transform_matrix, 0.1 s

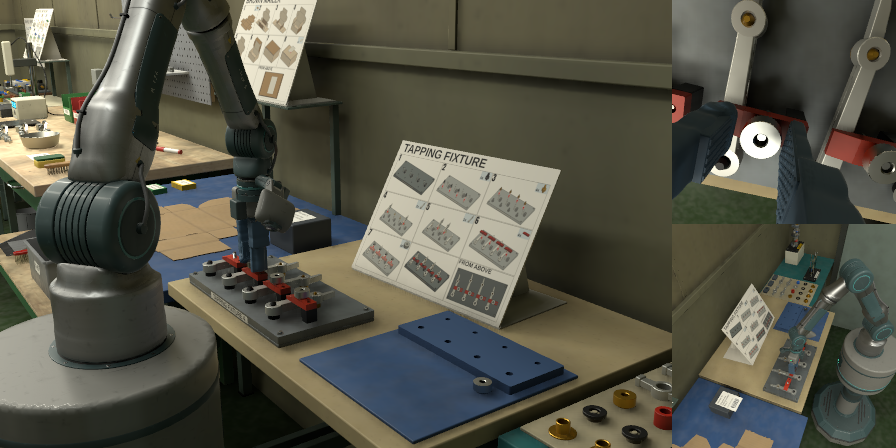R 421 222 68, 0 0 -100, -15 -99 0, 35. Base. Camera -344 -984 560, 60 75 -28, 78 -63 -3
matrix: 0.989 -0.150 -0.004 0.421 -0.150 -0.989 0.003 0.222 -0.005 -0.002 -1.000 0.068; gripper: 0.035
base: 0.000 0.000 0.000

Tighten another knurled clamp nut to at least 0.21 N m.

matrix: 0.968 0.251 -0.006 0.427 0.251 -0.968 0.000 0.224 -0.005 -0.001 -1.000 0.067; gripper: 0.000
